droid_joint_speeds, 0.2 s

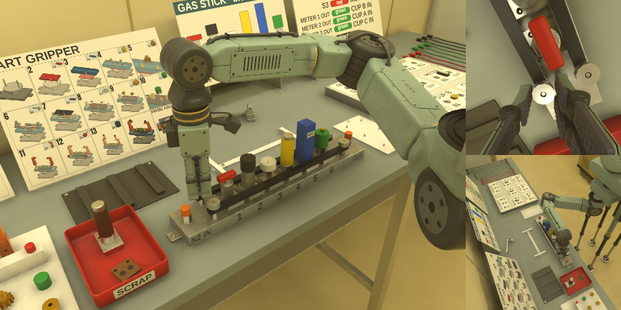R joints 33 100 -77 113 104 -98 19, 621 188 75, 0 0 -100, -90 44 0, 25. Torso joints 615. Base. Camera 96 460 526, 69 -47 -55, -58 -81 -4

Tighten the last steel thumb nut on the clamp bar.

[0.04, 0.22, -0.14, -0.01, 0.15, 0.21, 2.11, 0.87, 0.000, 0.000, 0.000, 0.00]
